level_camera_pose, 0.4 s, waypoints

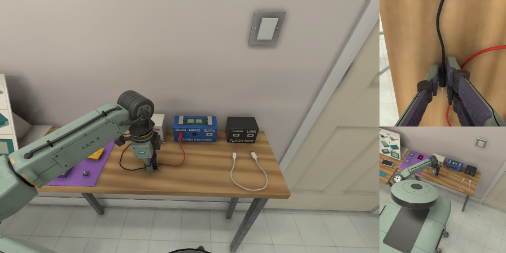R -135 496 359, 0 100 0, 0 0 100, 10. Base. Head 0 41. Camera 514, 0 66 75, 100 0 0
R466624340500600500500500600010 B500500500 E500500

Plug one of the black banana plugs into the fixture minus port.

R466624339500600500500500600000
